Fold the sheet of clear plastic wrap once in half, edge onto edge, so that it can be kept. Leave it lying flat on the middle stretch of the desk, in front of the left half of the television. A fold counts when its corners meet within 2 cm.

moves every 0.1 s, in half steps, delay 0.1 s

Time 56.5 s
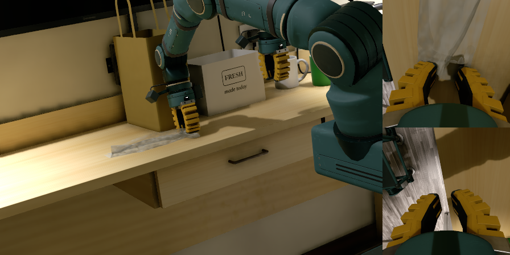C515 R536582659500600500449500586018e570485598 L476608652509598481457521588031e501520594

L497510510498500499490
L496508507498500499493
hold
hold
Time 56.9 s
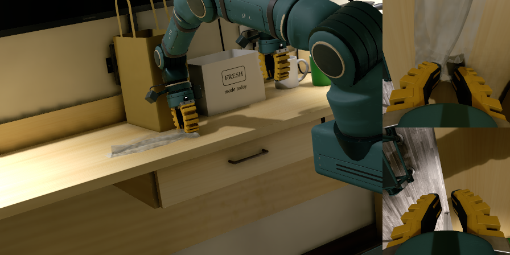C515 R536582659500600500449500586018e570485598 L475608653510598481457522588020e501522594

hold
hold
L500508500
hold
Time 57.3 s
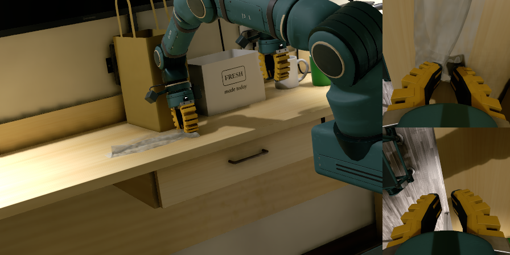C515 R536582659500600500449500586018e570485598 L475608653509598481457521588016e501522594

hold
L500508500509500505500
L501510498518500508500
L502508497523500511500
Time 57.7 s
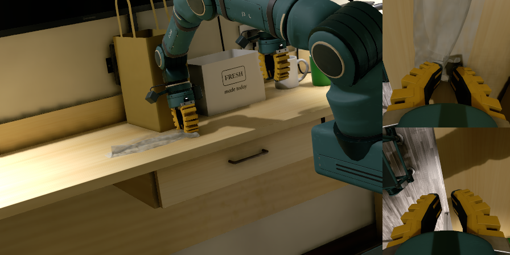C515 R536582659500600500449500586018e570485598 L475609653506599487457515589016e501518593

L501508498522500510500
L501506498515500506496
L501504498506500501509
hold
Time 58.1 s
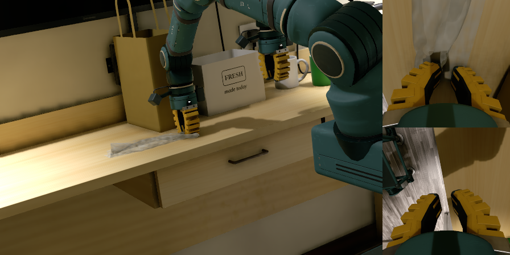C515 R536582659500600500449500586018e570485598 L475609653501600498456503590015e501512590

hold
hold
hold
hold
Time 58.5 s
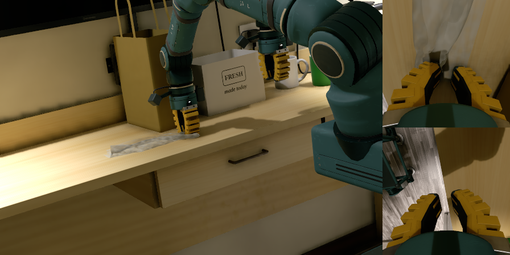C515 R536582659500600500449500586018e570485598 L475609653501600498456503590017e501512590

hold
L499504502498500499492
L500504504
L500504504
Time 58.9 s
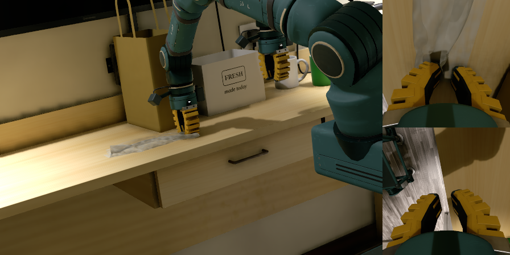C515 R536582659500600500449500586018e570485598 L475609653502600497456503590017e501513590

hold
hold
L500504500
hold
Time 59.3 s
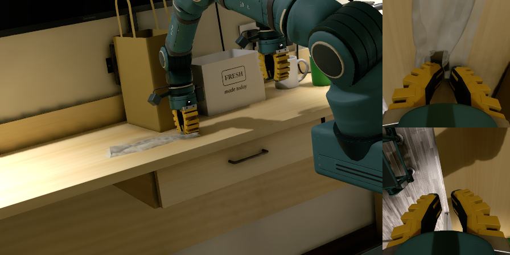C515 R536582659500600500449500586018e570485598 L475609654502600497456503590012e501513590

hold
L501504498498500499496
L501504498502500501509
L501504498514500508500e495480485
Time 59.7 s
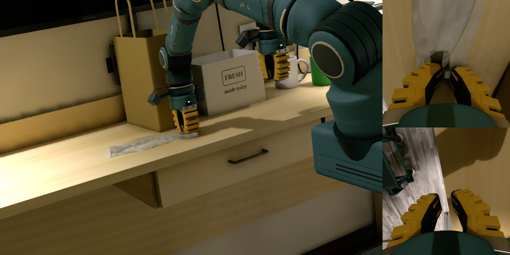C515 R536582659500600500449500586018e570485598 L475609654501600498456503590012e501513590

L502502497523500511500
L502502497518502508500
hold
L500506500502500501500
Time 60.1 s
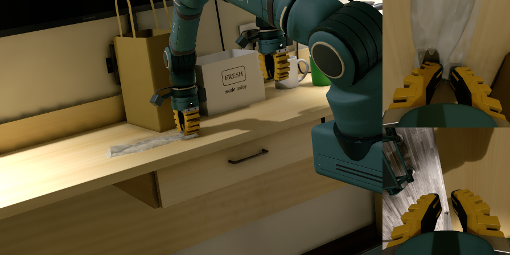C515 R536582659500600500449500586018e570485598 L475609653496600508457490590013e500508587

hold
hold
hold
hold
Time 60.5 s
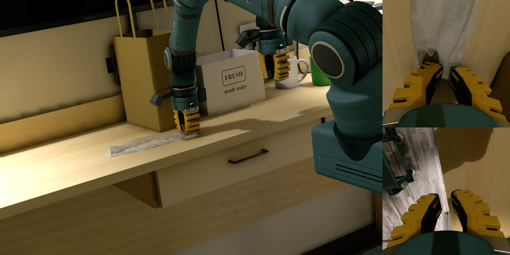C515 R536582659500600500449500586018e570485598 L475609653495600509456490589013e500508587

L498504503502500501508
L496504507
L498504508
L500504504497500498500
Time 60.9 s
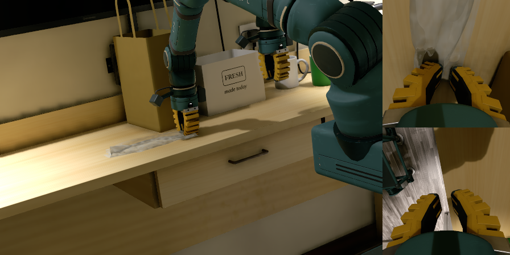C515 R536582659500600500449500586018e570485598 L475609654495599509456489589020e500508587

L499506502488500493500
L499508502478500490500
L499508502482500492500
hold
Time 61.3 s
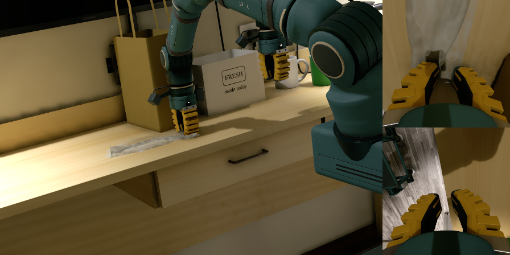C515 R536582659500600500449500586018e570485598 L474609655500600499456501590022e500514590

hold
hold
L497506505497500498490
L495506513495500497490
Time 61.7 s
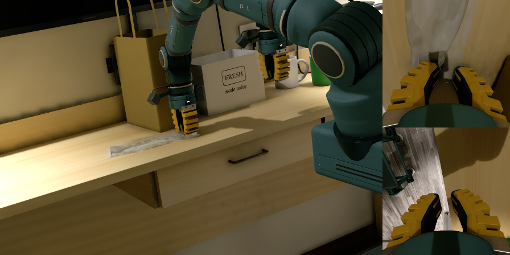C515 R536582659500600500449500586018e570485598 L474609655501600498456502590022e500515590

L496506511497500498490
hold
L500506500
L500506500500500500492
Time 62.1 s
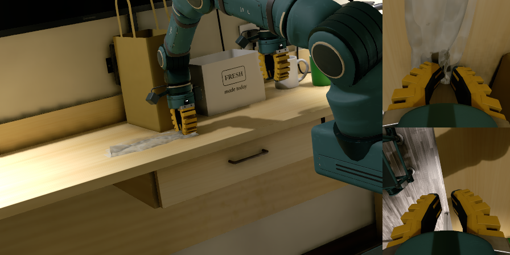C515 R536582659500600500449500586018e570485598 L474609657501600497456504590014e500517592

hold
L501504498498500499497
hold
hold
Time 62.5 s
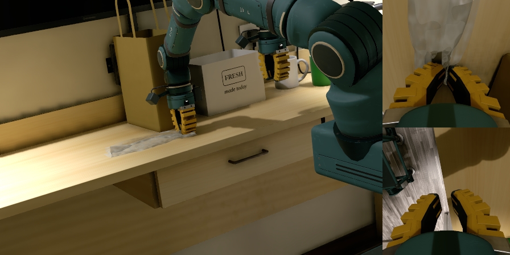C515 R536582659500600500449500586018e570485598 L474610657502600496456504590005e500517592

hold
hold
hold
L503504490502502501519
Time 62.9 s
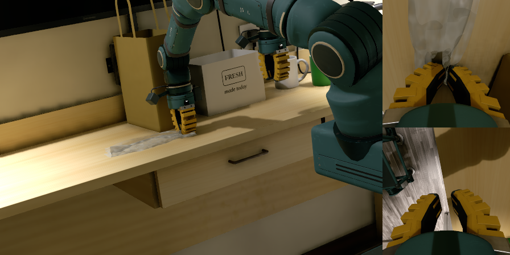C515 R536582659500600500449500586018e570485598 L474610657502600496456504590005e500517592

L507502483503502502500
L507502483502500501500
hold
hold
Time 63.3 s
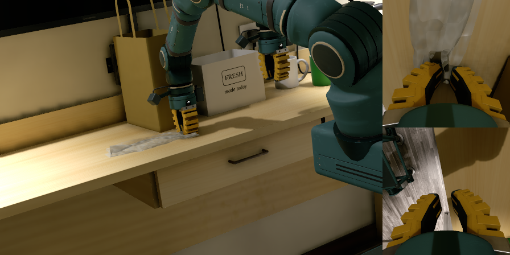C515 R536582659500600500449500586018e570485598 L475609654501600498456502590024e500514590

hold
hold
hold
L501488498500488500500
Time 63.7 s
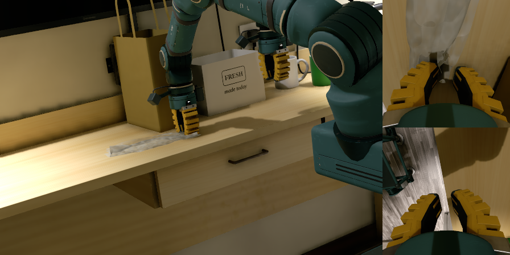C515 R536582659500600500449500586018e570485598 L475609654501600498456502590024e500514590

L504470498502476501500
L510458494502468501500
L519458491502466501500
L524466486502466501500
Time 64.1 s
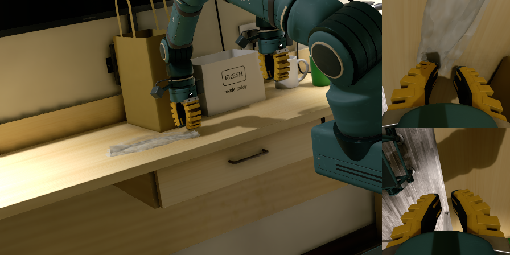C515 R536582659500600500449500586018e570485598 L477603653500600499439501579026e503507588

L525472485502468501500
L519484488500480500500
L507494495500492500500
hold
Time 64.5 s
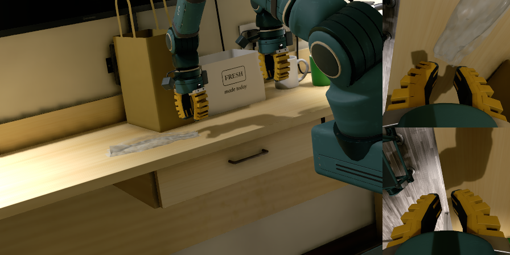C515 R536582659500600500449500586018e570485598 L480599651500600500428500569026e506501587

hold
L496502495500512500490
L493506489500522500500
L490512485500528500500
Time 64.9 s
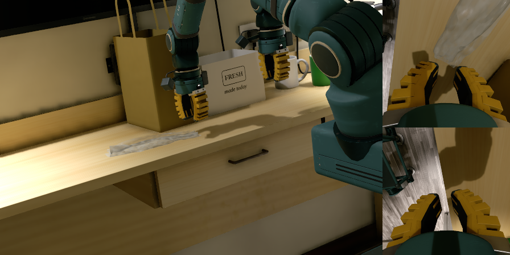C515 R536582659500600500449500586018e570485598 L480599650500600500433500574026e505501586

L490514485500532500500
L493514489500534500500
L493516491500534500500
L494518494500532500500
